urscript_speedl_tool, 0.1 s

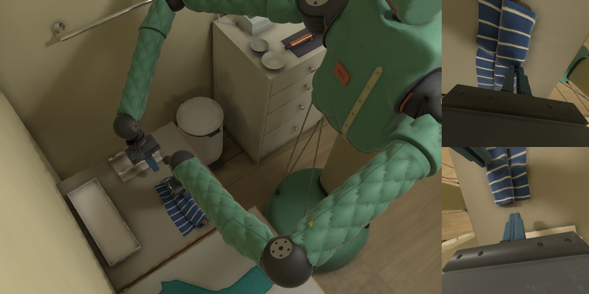R -229 1365 757, 36 90 -25, -82 18 -54, 0. L -111 1384 665, 1 100 0, 83 0 55, 7. Base. Camera 2224, 0 85 53, 100 0 0

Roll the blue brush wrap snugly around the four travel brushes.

speedl(in_tool([0.000, 0.000, 0.000, 0.00, 0.00, 0.00]), a=5) # right
rq_move(245) # right
speedl(in_tool([0.006, 0.004, 0.021, 0.00, 0.00, 0.00]), a=5) # left
rq_move(235) # left
set_base([0.000, 0.000, 0.00])
